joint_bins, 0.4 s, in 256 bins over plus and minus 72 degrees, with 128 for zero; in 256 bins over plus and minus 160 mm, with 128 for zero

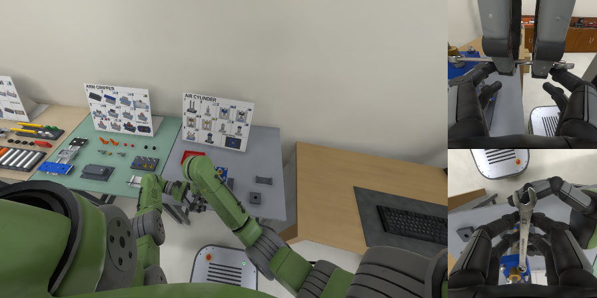R joints -52 -1 34 83 112 157 84, 335 125 153, 1 0 -100, 17 99 0, 0, tips 18 -7 146, 18 6 146, -18 6 146, -18 -7 146. L joints 32 -25 71 14 130 -158 30, 337 125 130, -8 -98 -15, -100 8 0, 72, tips 18 44 147, 18 -44 147, -18 -43 147, -18 44 146. Torso joints 825. Base. Camera 105 12 842, 58 8 -81, 14 -99 0

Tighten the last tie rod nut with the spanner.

128 128 128 128 128 128 128 15 128 126 128 128 130 128 128 129 128 128 126 128 128 128 128 128 128 128 128 145 128 128 128 128 128 128 128 128 128 128 128 128 128 128 128 128
